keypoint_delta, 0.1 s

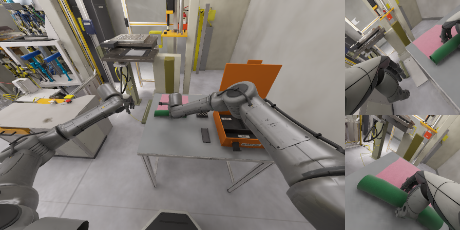R -16 603 640, -12 99 0, 5 0 100, 46, tips 14 20 134, 25 83 136, 6 81 135, -11 82 131. L -279 513 575, 0 100 2, -9 2 -100, 33, tips 15 -26 134, 25 -75 136, 6 -75 135, -11 -75 131. Base. Camera 1448, 0 70 71, 100 0 0

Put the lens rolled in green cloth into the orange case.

R500500500501500518499500482t501509500i500494499m500495500r500495500 L500500500500500505499500496t500500500i500500499m500500500r500500500 B500500500
